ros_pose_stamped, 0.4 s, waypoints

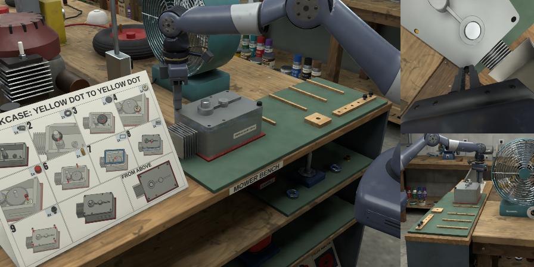R 675 157 128, -1 1 -100, -70 72 1, 12. Base. Camera -48 1046 653, 52 -71 -48, -81 -59 0
pose: {position: {x: 0.6751, y: 0.1573, z: 0.1279}, orientation: {x: 0.377, y: -0.926, z: -0.006, w: 0.003}}
gripper: {position: 0.0122}
base: {forward: 0.0000, left: 0.0000, turn_left: 0.000}

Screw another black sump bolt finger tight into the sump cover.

pose: {position: {x: 0.6753, y: 0.1575, z: 0.1280}, orientation: {x: 0.376, y: -0.926, z: -0.006, w: 0.004}}
gripper: {position: 0.0272}
base: {forward: 0.0000, left: 0.0001, turn_left: 0.000}
